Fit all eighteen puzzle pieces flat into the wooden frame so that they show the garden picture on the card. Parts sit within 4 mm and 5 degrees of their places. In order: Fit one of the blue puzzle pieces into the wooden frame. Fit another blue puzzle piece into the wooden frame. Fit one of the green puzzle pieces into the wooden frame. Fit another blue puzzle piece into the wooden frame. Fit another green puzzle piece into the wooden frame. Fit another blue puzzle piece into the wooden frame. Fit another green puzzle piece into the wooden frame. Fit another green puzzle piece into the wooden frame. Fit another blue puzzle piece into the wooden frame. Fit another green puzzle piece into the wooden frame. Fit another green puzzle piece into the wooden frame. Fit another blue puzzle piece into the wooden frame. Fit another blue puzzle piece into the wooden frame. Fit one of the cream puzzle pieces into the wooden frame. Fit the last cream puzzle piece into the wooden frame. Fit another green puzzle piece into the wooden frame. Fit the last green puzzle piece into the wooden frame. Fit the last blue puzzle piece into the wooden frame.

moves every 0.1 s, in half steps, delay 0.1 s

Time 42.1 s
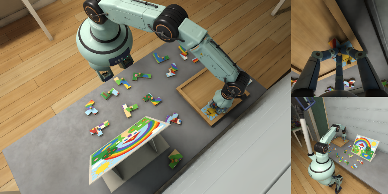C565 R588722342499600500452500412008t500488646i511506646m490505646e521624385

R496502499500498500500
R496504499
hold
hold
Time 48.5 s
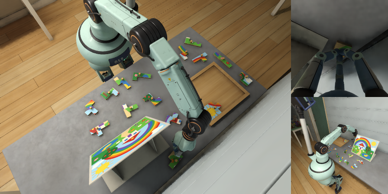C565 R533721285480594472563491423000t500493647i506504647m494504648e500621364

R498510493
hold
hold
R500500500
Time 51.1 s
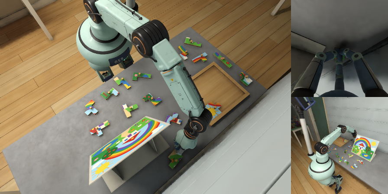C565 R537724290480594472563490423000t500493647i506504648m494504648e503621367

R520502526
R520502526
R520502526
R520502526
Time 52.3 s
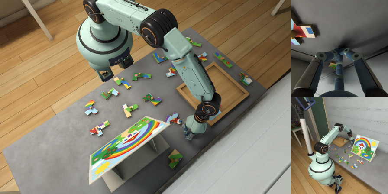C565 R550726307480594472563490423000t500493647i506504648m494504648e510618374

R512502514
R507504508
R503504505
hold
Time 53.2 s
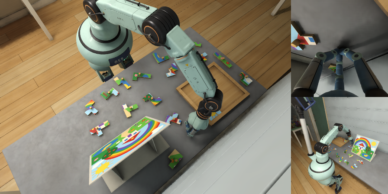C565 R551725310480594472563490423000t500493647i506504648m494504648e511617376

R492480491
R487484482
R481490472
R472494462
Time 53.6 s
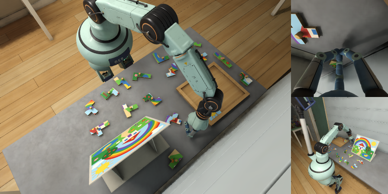C565 R549722307480594472563491423000t500493647i506504648m494504648e509615374

R465496451
R461498446
R461498443
R464496446
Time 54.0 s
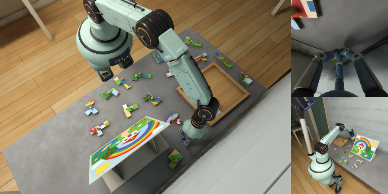C565 R541721296480594472563491423000t500493647i506504648m494504648e504618369

R466496450
R473500460
R480502471
R487504482
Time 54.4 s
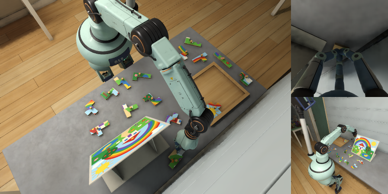C565 R535720286480594472563491423000t500493647i506504648m494504648e501622365

R492506491
R494510495
R497514495
R497512495
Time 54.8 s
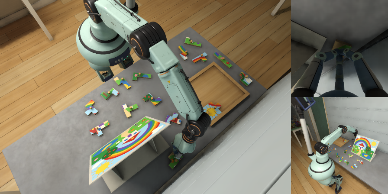C565 R533722284480594472563491423000t500493647i506504648m494504648e500624364

R497508497
R498506499
hold
R500500500
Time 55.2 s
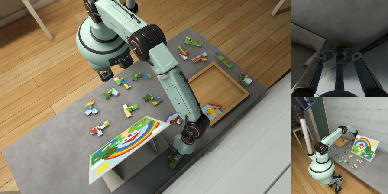C565 R532724283480594472563490423000t500493647i506504648m494504648e500625363

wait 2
R500502500
R500504500
R500504500
R500504500
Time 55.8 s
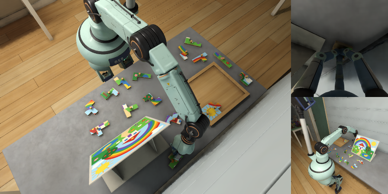C565 R532724283480594472563490423000t500493647i505504648m494503648e500625363

hold
hold
hold
R500504500
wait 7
R500504503
R502504504
R503504505
R505504507
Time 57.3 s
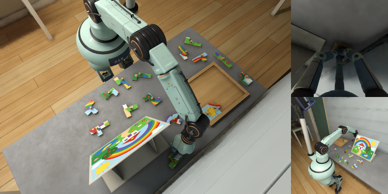C565 R533724284480594472563490423000t500493647i505504648m493504648e500625363

R505504507
R505504507
R503504505
hold
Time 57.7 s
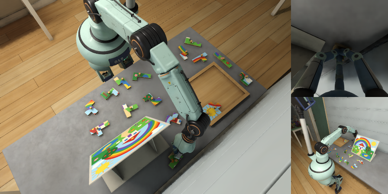C565 R534724285480594472563490423000t500493647i505504648m493504648e501624364

hold
R502504501
hold
R502500501
R503492503498498499500
R503484503496498499500
R503478503493498499500
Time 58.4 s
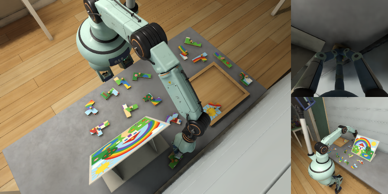C565 R534723285480594471563489423000t500493647i506504648m494504648e501622365

R500482503491496498500
R498488499488494498500
R498492496484494497500
R498494493480494497500
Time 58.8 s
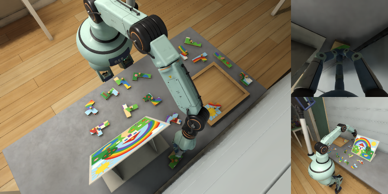C565 R534720285483591463566483427000t500493647i506504648m494504648e500615367

R496498492477492497500
R495498491476490498500
R494498488477490497500
R496498486477492497500
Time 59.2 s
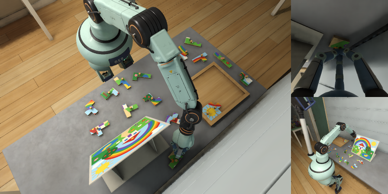C565 R533719282487584447570469435000t500493647i506504648m494504648e500610369

R494500485483494499500
R496500486488494498500
R496500486493496499500
R494502485
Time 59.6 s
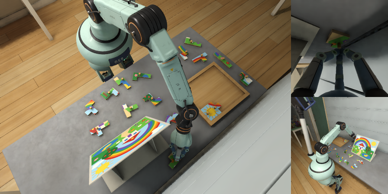C565 R532718279492577437572461443000t500493647i506504648m494504648e499610368

R494502485498500499500
R494502482
R495502483
R496504486
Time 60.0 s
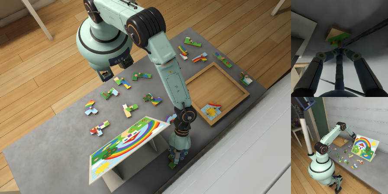C565 R531719275492577436572460443000t500493647i506504648m494504648e498612367

R496502489
R498502490
hold
hold
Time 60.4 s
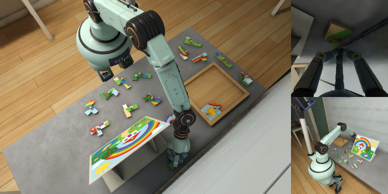C565 R530719273492577436572460443000t500493647i506504648m494504648e498613366

hold
R501502498
R503504497
R503508497
R501510498
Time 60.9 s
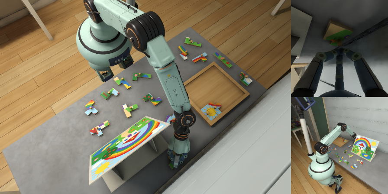C565 R531720273492577436572460443000t500493647i506504648m494504648e498614366

R500510500
R500510500
R500512500
R500510500
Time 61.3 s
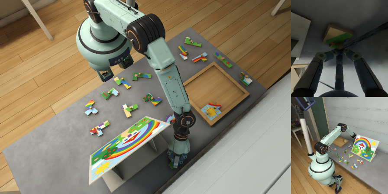C565 R531722273492577436572460443000t500493647i506504648m494504648e499616365

hold
hold
R500500503
hold
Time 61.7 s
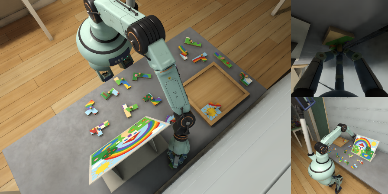C565 R531723273492577436572460443000t500493647i506504648m494504648e499616365

R502502507
R504502508
R504500511t500507497i492495495m509495495
R506500512t500506497i494496496m507496496
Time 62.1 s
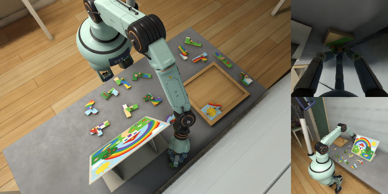C565 R531723274492577436572460443000t500493647i506504648m494504648e499616366

R506500515500502500500
R507500516500506500500
R511500519500508500500
R511500522500512500500
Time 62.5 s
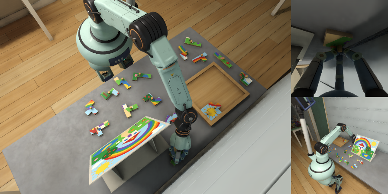C565 R533724278490577437570460441000t500493647i506504648m494504648e501615367

R512500523500514500500
R514500524502512501500
R512500523502512501500
R512500523500510500500
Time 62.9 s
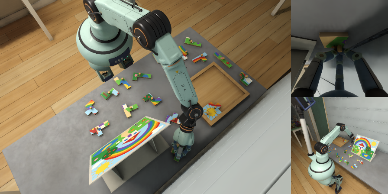C565 R536723283484577438564461434000t500493647i506504648m494504648e504616370

R514500524500508500500
R515500523500508500500
R518500522500506500500
R520500523500506500500
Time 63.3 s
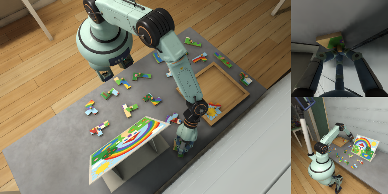C565 R539723288480577439560460431000t500493647i506504648m494504648e507616372

R518500525500506500500
R518502525500506500500
R520500523
R521500522500504500500
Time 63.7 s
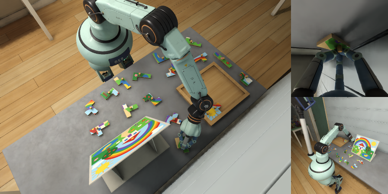C565 R543723294478577440557460428000t500493647i506504648m494504648e510616375

R521500522500506500500
R519502521
R518500519500504500500
R515500517
